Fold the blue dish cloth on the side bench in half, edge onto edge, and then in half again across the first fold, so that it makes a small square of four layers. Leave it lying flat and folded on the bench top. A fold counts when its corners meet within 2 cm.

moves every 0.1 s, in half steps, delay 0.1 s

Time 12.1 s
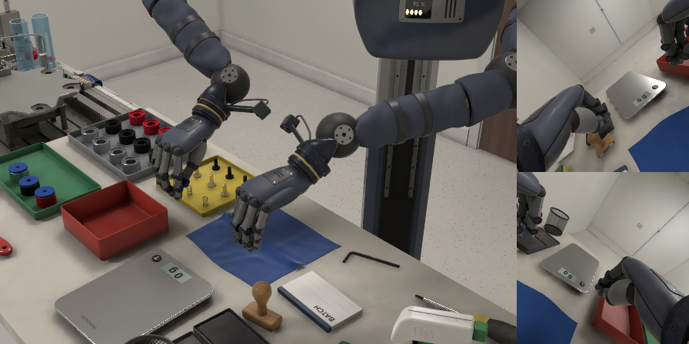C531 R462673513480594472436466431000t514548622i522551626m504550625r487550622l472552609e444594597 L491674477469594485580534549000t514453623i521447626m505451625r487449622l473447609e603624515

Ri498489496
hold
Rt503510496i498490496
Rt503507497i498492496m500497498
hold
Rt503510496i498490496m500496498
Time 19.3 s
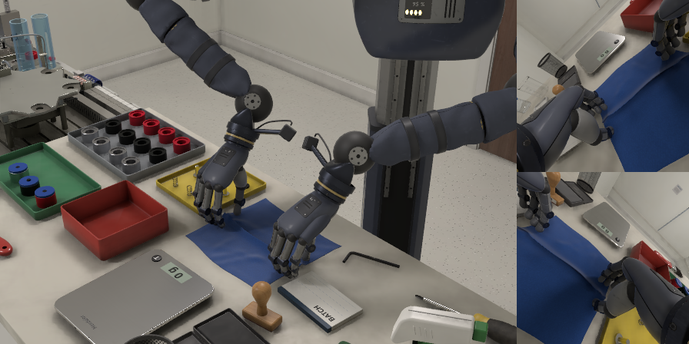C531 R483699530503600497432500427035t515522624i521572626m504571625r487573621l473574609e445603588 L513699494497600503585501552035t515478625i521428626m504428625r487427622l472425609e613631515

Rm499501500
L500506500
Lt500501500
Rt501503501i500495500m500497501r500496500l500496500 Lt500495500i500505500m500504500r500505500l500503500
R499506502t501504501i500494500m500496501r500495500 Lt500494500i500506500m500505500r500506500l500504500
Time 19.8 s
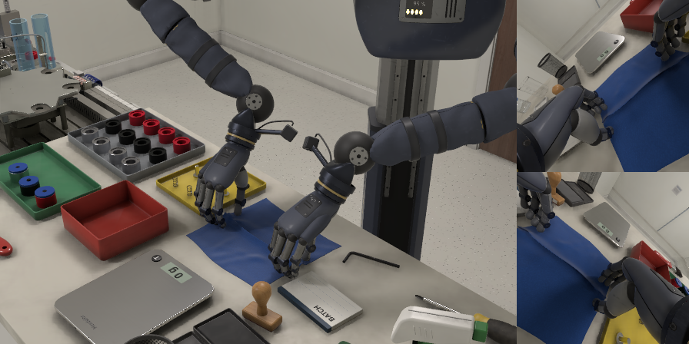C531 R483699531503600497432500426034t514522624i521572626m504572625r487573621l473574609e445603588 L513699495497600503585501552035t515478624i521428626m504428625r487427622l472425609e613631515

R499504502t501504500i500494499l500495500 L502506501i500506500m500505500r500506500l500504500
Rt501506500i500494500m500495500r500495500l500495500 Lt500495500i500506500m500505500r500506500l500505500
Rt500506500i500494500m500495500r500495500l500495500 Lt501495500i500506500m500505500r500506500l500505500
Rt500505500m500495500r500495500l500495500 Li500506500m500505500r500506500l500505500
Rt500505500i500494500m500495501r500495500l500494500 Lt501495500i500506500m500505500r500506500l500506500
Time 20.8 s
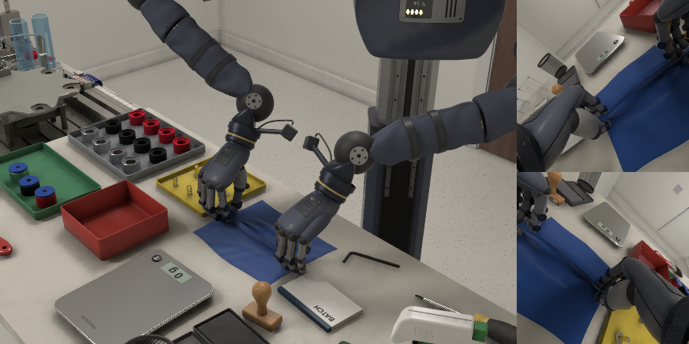C531 R483699531503600497432500426005t515535625i521554626m504556625r487557622l472557610e445603588 L513699495497600503585501552004t515464624i521447626m504444625r487446622l472442610e613631515

Rt500506500i500494499m500495500r500495500l500494500 Lm500504500r500505500l500506500
Rm500496500r500495500l501495500 Lt500499499m500505500r500504500l500506500
Rt500501499m500495500r500495500 Li499502499m500505500
Rm500495500r500495500 Lm500505500
Rt501511497i499494498m500498499 Lt501491498i499504498m500500499
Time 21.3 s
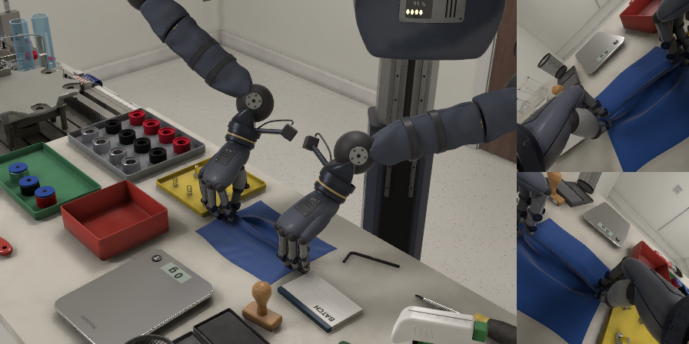C531 R483699531503600497432500426000t514537625i522550626m504550626r487549622l473550610e445603588 L513699495497600503585501552000t515466625i521451625m504450625r487453622l472450610e613631515

Rt502520494i498492497m500498498 Lt502483495i499507497m500501498
Rt503527490i498489495m501497497 Lt502476492i499511495m501503497
Rt503525490 Lt503476491
hold
hold
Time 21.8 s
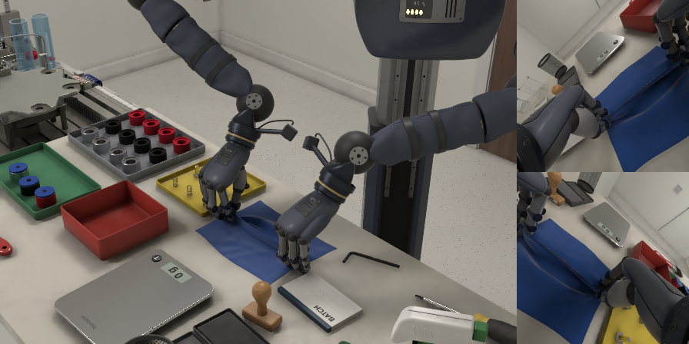C531 R483699531503600497432500426000t514539625i521551626m505551625r487547622l473549610e445603588 L513699495497600503585501552000t515464625i521451625m505450624r487453621l472451610e613631515

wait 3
R497500500 L500500497
R497494500 L498492499
R497482500 L498482499
R497468500 L498470499
R494450498497500503500 L497450495497500503500
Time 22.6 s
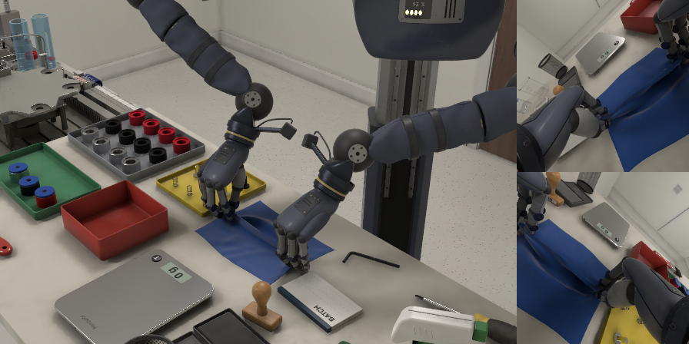C531 R483697531503600497432500427000t514539625i521551626m505551625r487547622l473549610e445602589 L512697495497600503585501552000t515462624i521449626m505450624r487453621l472451610e613630514

R490434494496500505500 L492432491495500506500
R482430484496500505500 L485426487494502510500
R477436477493500508500 L479428481492502515500e504482490
R467446468487500512500 L467442471490500518500
R458460463481500515500 L458462460488500519500
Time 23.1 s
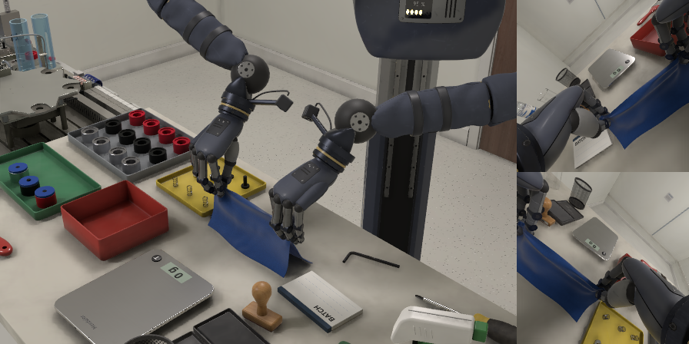C531 R479680527499600493432494427000t514539625i521551626m505551625r487547622l473549610e444595597 L509679492489599498585510551000t515462624i521449626m505450624r487453621l472451610e615624510

R451480459478500518500 L449480455487500521500
R448496457480500520500 L446490452487500521500
R454500462483500517500 L455498460490500518500
R466498472485500514500 L466502472492500515500
R482498487 L482502487495500509500t502479492
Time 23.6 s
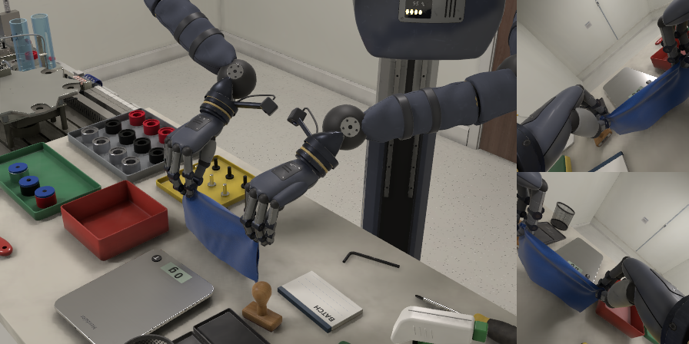C531 R465675516483595476435471430000t514539625i521551626m505551625r487547622l473549610e444594597 L495673480472595488582530549000t515462624i521449626m505450624r487453621l472451610e607624514

R495498496497500503500
hold
L501500498
hold
hold
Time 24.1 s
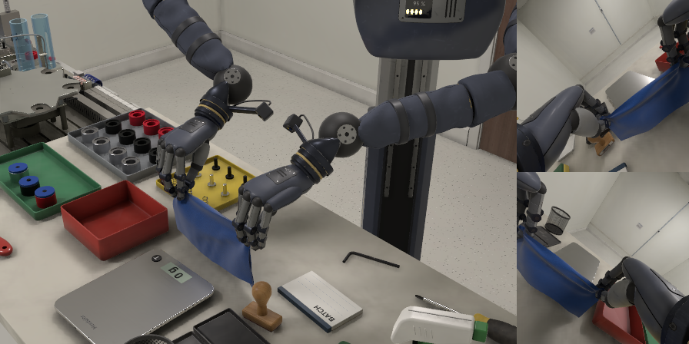C531 R463674514480594472436466431000t514539625i521551626m505551625r487547622l473549610e444595597 L493674478469594486581534548000t515462624i521449626m505450624r487453621l472451610e605624515

hold
hold
hold
hold
hold
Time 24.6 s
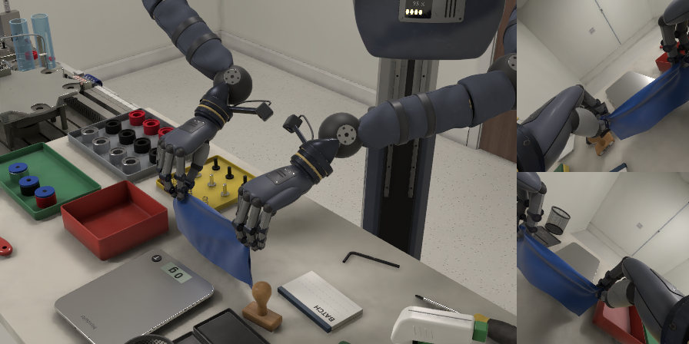C531 R463674514480594472436466431000t514539625i521551626m505551625r487547622l473549610e444595597 L492674478469594486581534548000t515462624i521449626m505450624r487453621l472451610e604624515

hold
hold
hold
R512510511 L513512509
R525520520 L527524518501500498500
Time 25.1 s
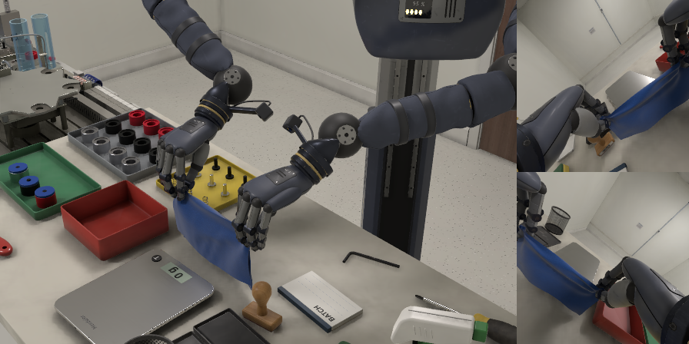C531 R463674514480594472436466431000t514539625i521551626m505551625r487547622l473549610e444595597 L492674478469594486581534548000t515462624i521449626m505450624r487453621l472451610e604624515

R537528530501500498500 L537528527502500494500
R544530538 L545530534504500493500
R547534541501500498500 L546534538504500495500
R545540540 L544538538504500495500
R543544536501500498500 L542546534504500493500
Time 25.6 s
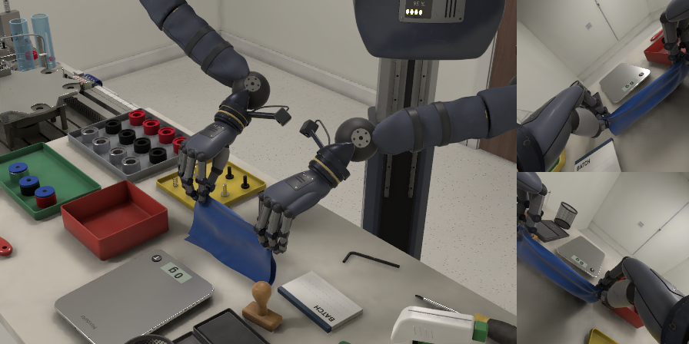C531 R473682522481594473436467431000t514539625i521551626m505551625r487547622l473549610e444599592 L503682486472595488582530549000t515462624i521449626m505450624r487453621l472451610e615631514

R543546533 L542550531504500493500
R540546530503500500500 L539548529504500495500
R536544526 L537542525504500495500
R527536521501500498500e511532470 L529534518
R518524516e507520480 L519526514500500497500
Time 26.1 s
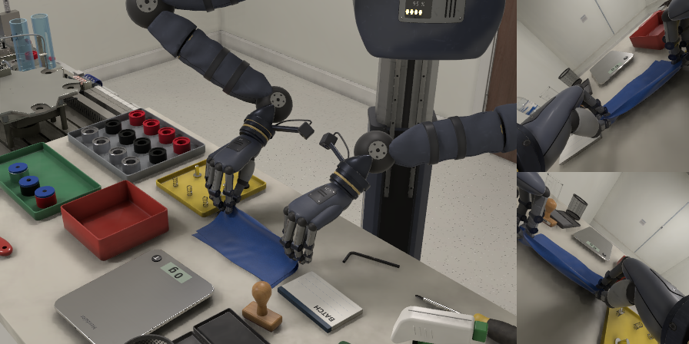C531 R484694531481595474436468430000t514539625i521551626m505551625r487547622l473549610e447611584 L514694494477597491583524550000t515462624i521449626m505450624r487453621l472451610e624639516

R508512509 L511514509500500497500
hold
L500500500
hold
Rt503523491i499487495r500501500 Lt502480492
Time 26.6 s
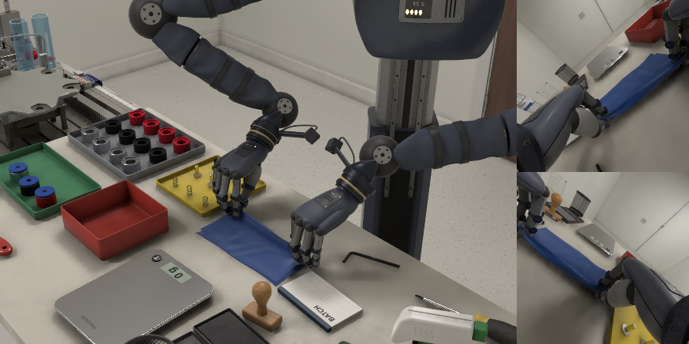C531 R486698533482595474436469430000t514539625i521551626m505551625r487547622l473549610e448614581 L516698497478597491583523550000t515462624i521449626m505450624r487453621l472451610e626641517

R502498501t502513495i500496498m499501499r499507501l498506501 L503498500t501489496i499505498m499497500r499493501l498494501
R505494504t501494499i500515502m499514500r499517501l497518501 L503496503t500506500i500488501m499486501r499485501l498482501
R506492505501500498500t501480499i499522500m499521500r499525500l499525500 L506492505501500498500t500519500i500478499m500481500r499477501l499475500
R508490507503500497500t500476500i499521500m500519500r500518500l501519499 L509488508t500523501i499478500m500479501r500478500l501481499
R509484505504500495500t500482500i500514498m500512500r502510499 L509484508503500497500t500516500i500484499m500486500r501486499e508496497
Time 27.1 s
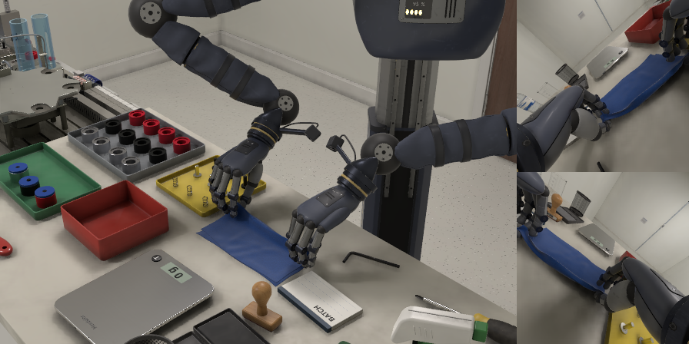C531 R487697534483595475435470430022t515530624i521566627m504567625r486566622l471569610e448614581 L517696497479597492583522550021t515471624i521435626m504435625r486435623l471431611e627640517

R506480502507500495500t500493500i500506499r501506499l501506499 L508480507504500495500t500506500i500494500r501493499l502494499
R501478496508494494500 L507476504504492495500
R496474489512486492500 L507468498504484498500
R496468483515480489500 L510458498505476497500
R497464479516474488500 L513450498505472497500
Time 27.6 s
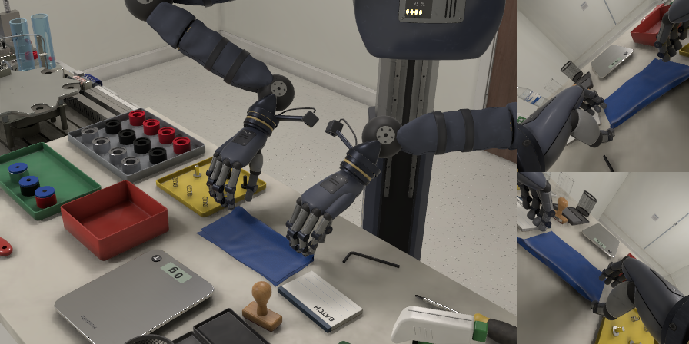C531 R488691533490598483439480423043t515518624i521576625m504575625r487575621l472578609e446607586 L520690498482598494579518558042t515482624i521424626m504425625r487424622l473422609e628639515

R500470476515470492500 L512452495505476497500
R503480473511468496500 L514460493505482494500
R504488474507468498500 L514466491504488493500
R504492477506466500500 L512472489504492493500
R506496478504466501500 L514476491504492493500
